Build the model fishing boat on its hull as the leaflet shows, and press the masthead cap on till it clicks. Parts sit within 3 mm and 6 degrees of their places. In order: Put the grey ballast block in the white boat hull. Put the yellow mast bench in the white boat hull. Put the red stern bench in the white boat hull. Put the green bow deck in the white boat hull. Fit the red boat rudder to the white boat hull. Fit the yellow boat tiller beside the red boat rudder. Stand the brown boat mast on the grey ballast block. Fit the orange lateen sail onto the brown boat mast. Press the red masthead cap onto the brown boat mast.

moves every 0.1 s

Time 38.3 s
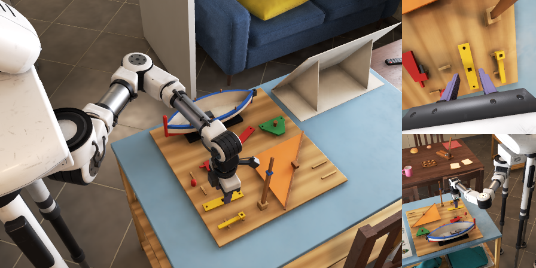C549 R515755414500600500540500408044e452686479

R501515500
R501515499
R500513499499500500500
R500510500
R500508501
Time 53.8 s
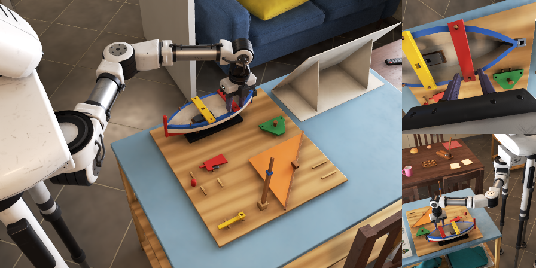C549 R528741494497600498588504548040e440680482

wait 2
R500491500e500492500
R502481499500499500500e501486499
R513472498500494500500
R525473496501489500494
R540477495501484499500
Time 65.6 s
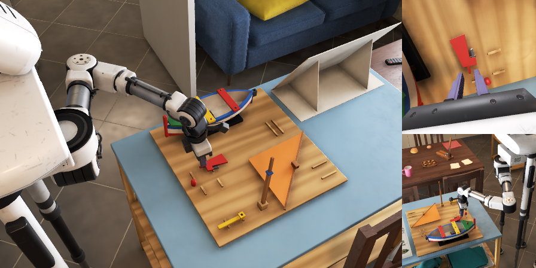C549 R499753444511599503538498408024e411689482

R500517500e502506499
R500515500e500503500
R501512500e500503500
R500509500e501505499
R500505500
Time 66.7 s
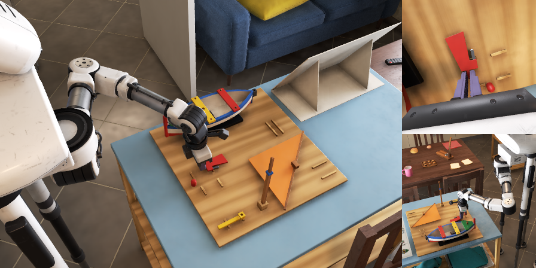C549 R499759444511599502538498408005e411692481

hold
hold
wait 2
R500490500
R501478502500501500500
R504466507503504502500
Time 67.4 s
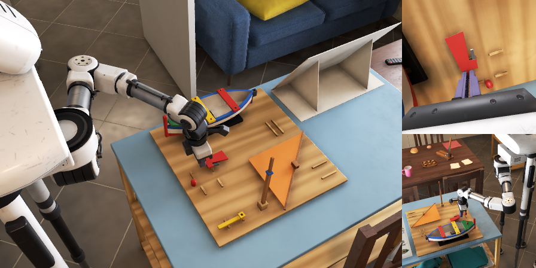C549 R499754445511599502538498407005e411691481

R509460513506507504500
R516458522510511507500
R522459530513514509500e533458503
R526464537514516511500e540457499
R529469540515517512500e541462496
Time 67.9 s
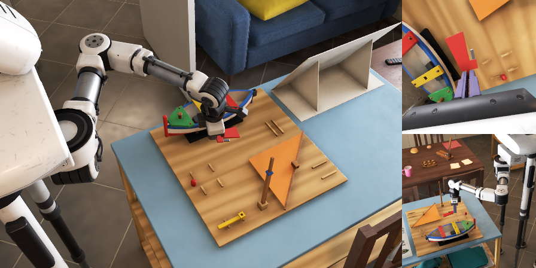C549 R509734459499598520515520403005e425673483

R531474543515518514500e541468494
R532477544515518515500e543473491
R532480545514518516500e544476488
R532482546514518518500
R533484547514518519500
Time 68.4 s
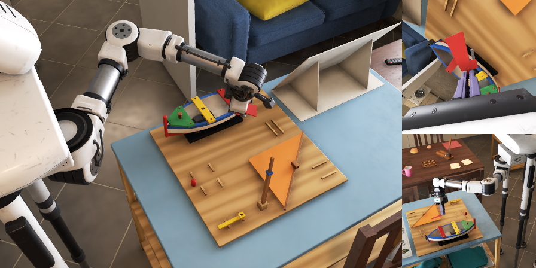C549 R525723481483587546475541412005e446659478

R534485546513517521500
R534487546513517522500e548493479
R534488547513516524500e549497476
R533490547512516526500e549504474
R532492545511515528500e550513472
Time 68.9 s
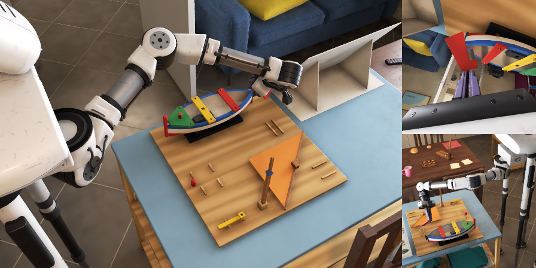C549 R542717505467565569436538433005e471657467

R530495542511514529500e548521470
R527498538510512529500e547527467
R521504530509510529500
R514510521508508528500
R507516511507506523500
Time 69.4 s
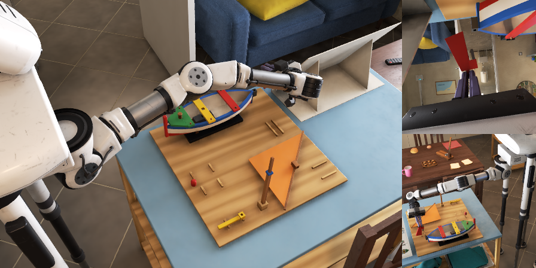C549 R553717519455534583414508450005e493672451

R503519505505504516500
R500520502503503509500
R499518501
R499511501
Re500508500
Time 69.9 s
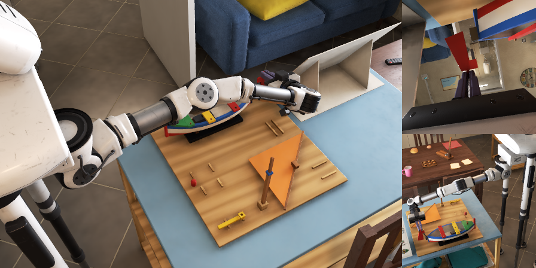C549 R553725520455525585412500453005e497681447

hold
R500500500
hold
R499500500
R498501499
R496502499500500501500
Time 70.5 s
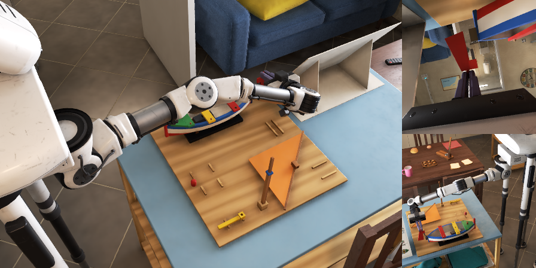C549 R552725520455526585412500453005e496681448

R496503500
R496503500
R496504500
R496504500
R497505500
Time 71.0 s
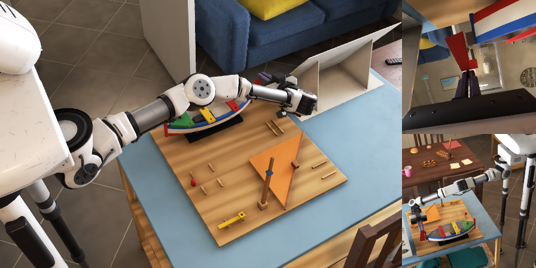C549 R550727520454525585412499453005e495680450

R499504499
R500504499
R500504500
R500504500
R500504500
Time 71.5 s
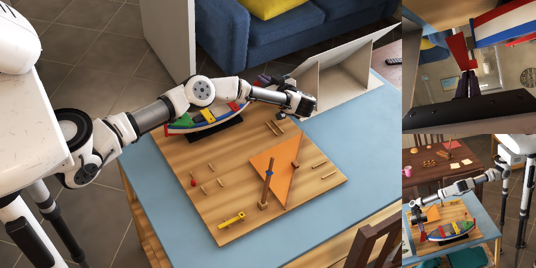C549 R550729520454525585412499453005e495682450

R501504500
R500505500
R500506500
R500506500
R500505500
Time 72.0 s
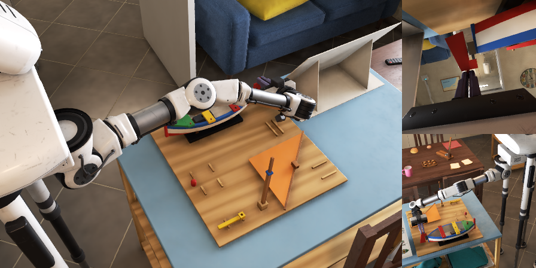C549 R550732520454525585412499453005e495684449

R500505500
R500505500
R500505500
R500504500
hold
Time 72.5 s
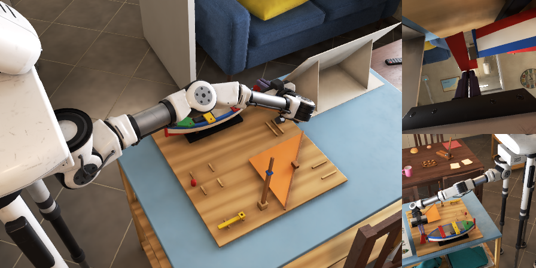C549 R550734520454525585412499453005e496685448

hold
hold
R500500500500500500517
hold
hold
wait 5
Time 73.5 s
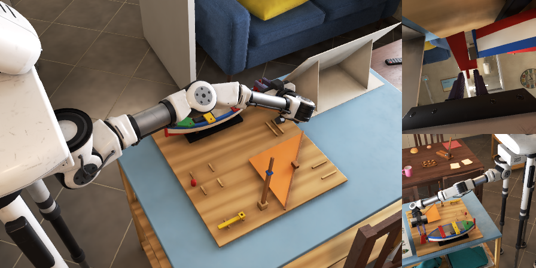C549 R550734520454525585412499453022e496686448

R505498491
R509493482499500501500
R509479477497502501500
R504465477493505502513
R498460472485510503500
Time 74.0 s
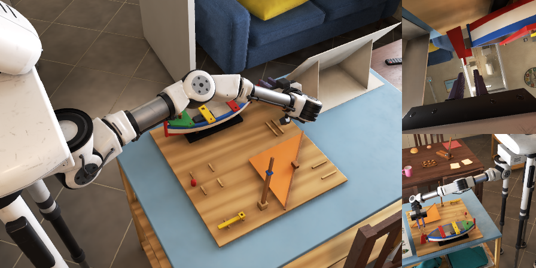C549 R553725510458530586410494457022e495678450

R495465464478515505500
R493473458474519506500
R492480455474521506500
R490485454475523506500
R490489452477525505500
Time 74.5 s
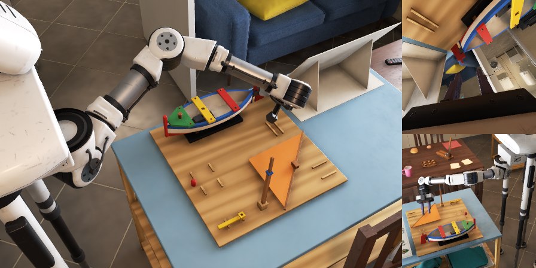C549 R549713489483562576403475499035e476654462

R490492451478526504500e463476515
R489495449479527504500e464484515
R489497447480528503500e465502519
R488499446481529501500e465512521
R488501444483530500500
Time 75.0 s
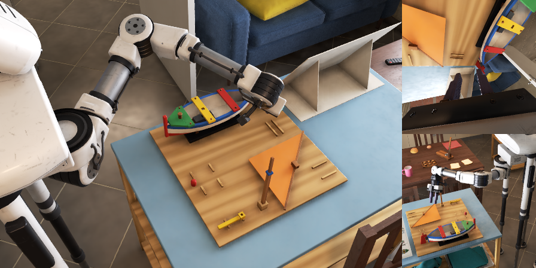C549 R544711462512584553417480552035e458650471

R487503442485530499500
R486507440487528497500
R486510441488526496500e482515510
R486513442490522496500
R486516443492518497500
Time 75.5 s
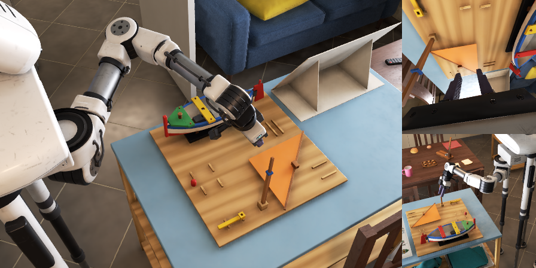C549 R537715433534590525447497585035e448656477

R486521446495511498500
R486526449498505499500
R486533453
R487538458e534511489
R490542465
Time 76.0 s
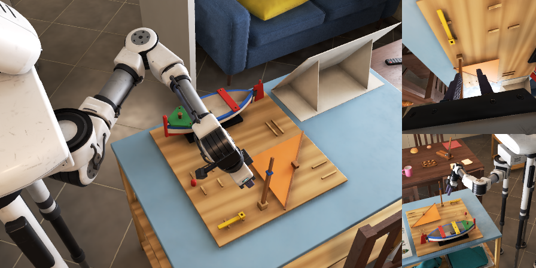C549 R530730409537591520453499588035e460663474

R492542471
R494540479
R496535485
R497527491
R498520495
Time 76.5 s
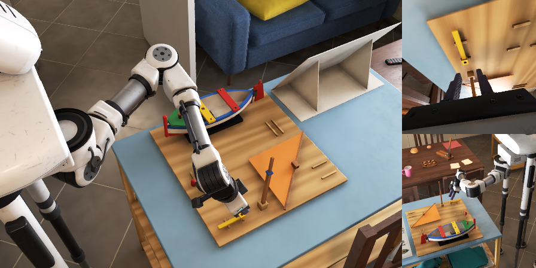C549 R528748400537591520453499588035e471673470

R499511498
hold
hold
hold
R501507499
R502514498
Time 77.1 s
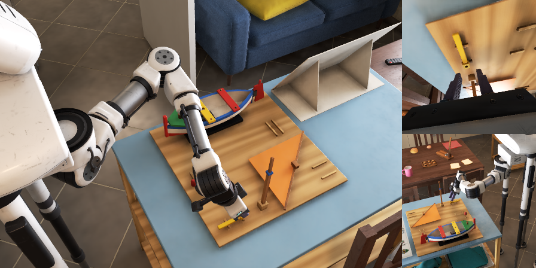C549 R527751400537591520453499588035e472675469

R502518497
R502517498500499499500
R501513499
R500509500
R500504501
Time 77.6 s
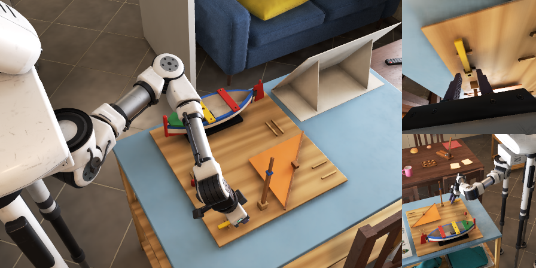C549 R528758399538590520453500588035e474680468

hold
hold
R500500500499500500473
hold
R500501500
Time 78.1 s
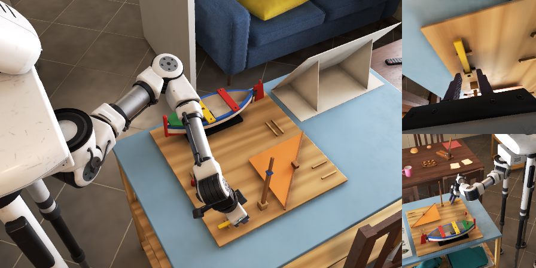C549 R528758399538591520453501588035e474680469

hold
hold
hold
hold
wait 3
R500489500
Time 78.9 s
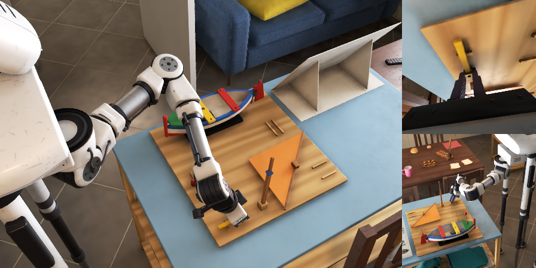C549 R528759399538591520453501588016e474680469

R500477501
R500464504
R501456508e488470504
R502451515
R503450522
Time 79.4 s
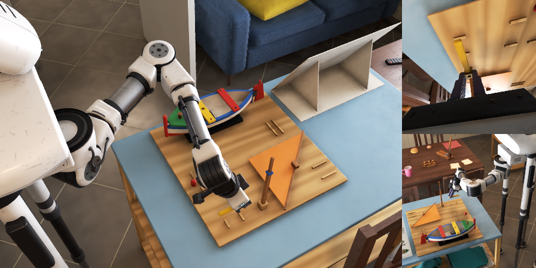C549 R529740402538591520453501588016e468669471

R505453531
R506458537
R507464542
R508468546
R508472550e463491508
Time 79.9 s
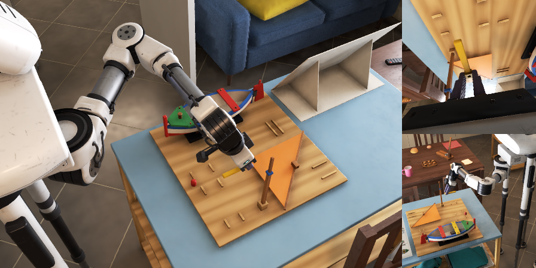C549 R532720421538591519453501588016e449660477

R508476552
R509480553
R509483554
R510486555501500500500e478502504
R509489556e484502502
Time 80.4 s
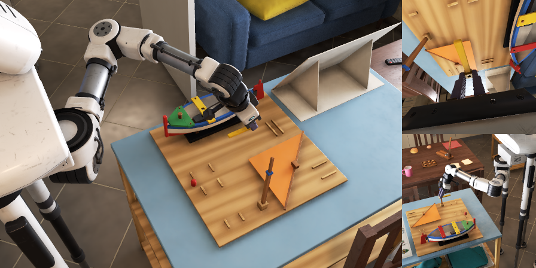C549 R536710449538591520453501588016e435660480

R509492556e487504502
R509495556500500500500e490506502
R510498557e494507502
R510500557e498509502
R510503556e501511502
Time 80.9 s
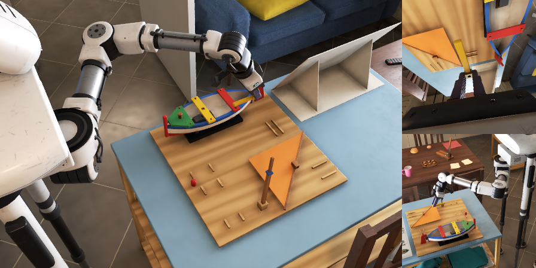C549 R541707477537591519453500588016e431663481

R509507556e504512502
R510511555e507511501
R510515554
R509520550
R508523545
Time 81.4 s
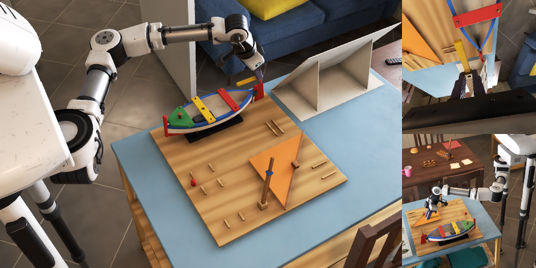C549 R546714505537591520453500588016e435670482

R506526535
R505526526e508514500
R504522516e506511500
R502517510e504507500
R501510504
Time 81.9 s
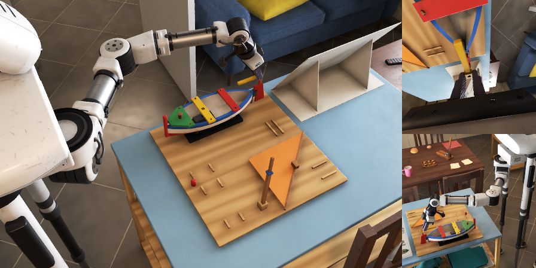C549 R548726517537591520453500588016e439676482

hold
hold
hold
hold
R501500501499500500500
R503501501499500501500
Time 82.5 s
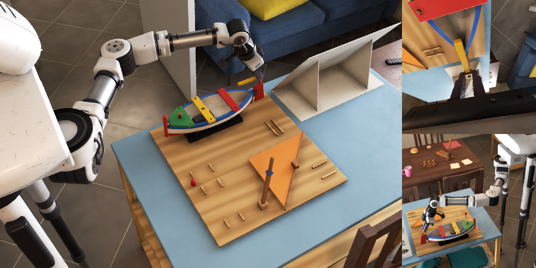C549 R548726518537591520453500588016e439677482

R504502502
R505503502499500502500
R504503503
R504503502499500502500
R504503502
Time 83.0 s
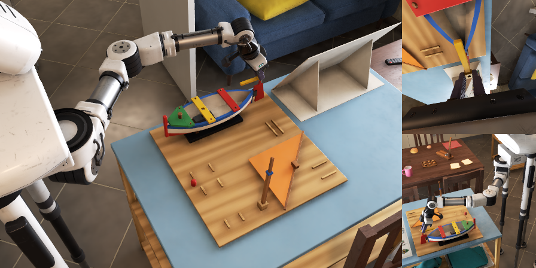C549 R550728519535592518453500588016e443677481

R503504502499500501500
R502505501
R501504500
R500503500
R500503500
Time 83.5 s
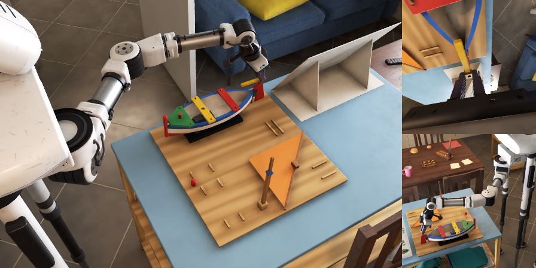C549 R551730519534592518453501588016e445678481

R500504500
R500504500
R500504500
R500504500
R500505500
